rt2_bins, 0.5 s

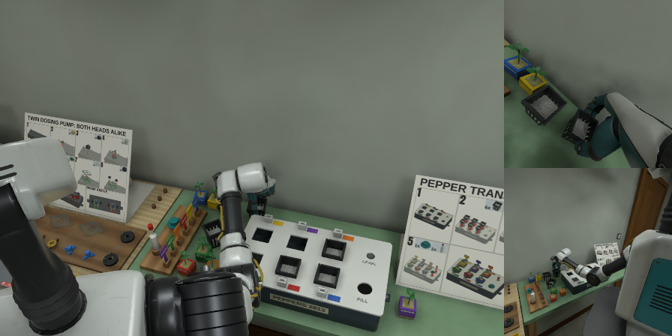R 628 -324 66, 0 0 -100, 95 -31 0, 51, tips 15 13 124, 24 79 125, 6 80 125, -9 40 59, -21 40 53. Base. Camera -351 -224 997, 78 -7 -63, -14 -99 -6

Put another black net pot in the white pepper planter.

0 120 128 183 128 128 178 158 128 128 128 128 128 128 128 128 128 127 129 128 128 128 128 128 128 128
